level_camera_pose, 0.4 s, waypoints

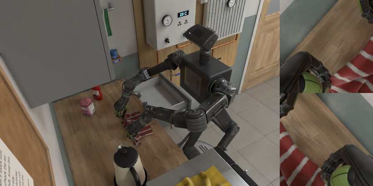R -209 1028 1046, -1 100 -2, -73 -2 -69, 0, tips 17 46 121, 20 59 125, 4 56 124, -13 54 122, -28 55 109. L -129 1029 870, -3 100 -1, 99 3 16, 0, tips 15 -44 122, 19 -57 125, 3 -56 125, -13 -51 122, -27 -53 109. Base. Camera 2002, -6 62 78, 100 9 0
R448757512499600498427498431000t500500500i500500500m500500500r500500500l500500500 L468757467497600499599503516000t500500500i500500500m500500500r500500500l500500500 B500500500

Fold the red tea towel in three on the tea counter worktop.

R438760507498600498427497431000t502519490i499484494m501494497 L458760463497600499599503517000t503476488i501516494m501508496
